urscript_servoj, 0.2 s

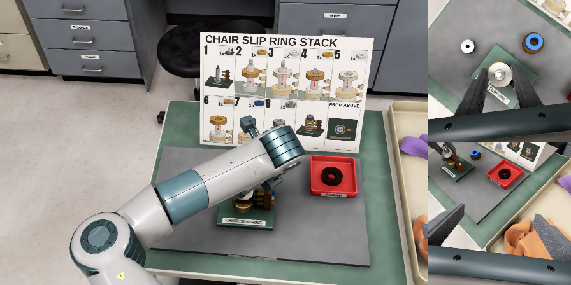R joints 59 23 -43 113 -115 82 25, 637 28 191, 34 66 -67, 75 -62 -23, 128. L joints 83 57 -80 103 -115 100 100, 645 446 106, 21 33 -92, 84 -54 0, 43. Torso joints 690. Camera 72 284 1013, 58 23 -78, 31 -95 -5
servoj([1.0324, 0.4001, -0.7485, 1.9728, -2.0094, 1.4267, 0.4328]) # right
rq_move(0) # right
servoj([1.4561, 0.9907, -1.4016, 1.8044, -2.0108, 1.7377, 1.7533]) # left
rq_move(170) # left
set_torso([0.690])

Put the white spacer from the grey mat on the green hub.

servoj([1.4350, 0.9914, -1.4059, 1.8040, -2.0240, 1.7166, 1.7597]) # left
rq_move(190) # left
